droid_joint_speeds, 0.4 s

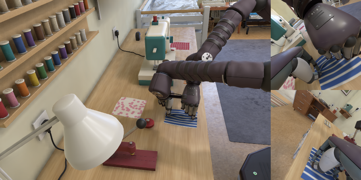R joints -4 55 22 88 -6 29 -63, 611 63 16, 0 0 -100, 13 99 0, 0, tips 14 33 141, 15 47 142, 7 37 67, -9 35 59, -22 34 53. L joints 8 73 39 48 -21 67 -81, 721 47 16, 0 0 -100, 12 99 0, 0, tips 15 -32 140, 15 -47 141, 7 -36 68, -9 -35 59, -22 -34 53. Torso joints 462. Camera 677 841 674, 20 -81 -55, -98 -19 -8

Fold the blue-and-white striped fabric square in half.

[-0.01, -0.08, 0.04, 0.00, 0.01, 0.09, 0.01, 1.00, 0.000, 0.000, 0.000, 0.000, 0.000, 0.000, 0.000, 0.002, -0.003, 0.000, 0.000, 0.000, -0.001, 0.003, -0.002, -0.01, -0.09, 0.01, 0.04, 0.03, 0.05, 0.04, 1.00, 0.000, 0.000, 0.000, 0.000, 0.000, 0.000, 0.000, -0.006, -0.005, 0.000, -0.004, -0.001, -0.003, -0.004, -0.004, 0.001]
